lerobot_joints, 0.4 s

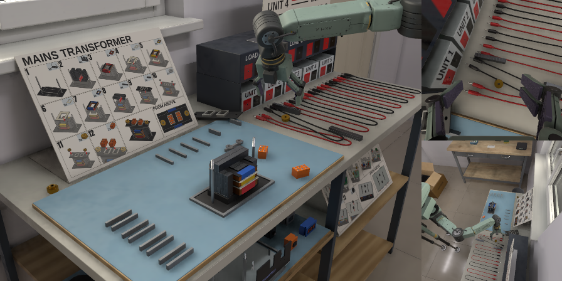R joints 40 99 -99 78 -105 99 121, 840 -131 79, 5 -49 -87, -99 -11 1, 107. Torso joints 582. Base. Camera 340 949 512, 51 -74 -44, -82 -57 0
{"j1.pos": 39.6, "j2.pos": 98.9, "j3.pos": -99.0, "j4.pos": 78.5, "j5.pos": -104.8, "j6.pos": 98.9, "j7.pos": 120.5, "grip.pos": 89, "t1.pos": 581.8, "forward.pos": 0.0, "left.pos": 0.0, "turn_left.pos": 0.0}

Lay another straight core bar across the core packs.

{"j1.pos": 38.4, "j2.pos": 96.2, "j3.pos": -101.2, "j4.pos": 65.5, "j5.pos": -105.4, "j6.pos": 98.1, "j7.pos": 121.0, "grip.pos": 89, "t1.pos": 581.8, "forward.pos": 0.3, "left.pos": 0.1, "turn_left.pos": 0.0}
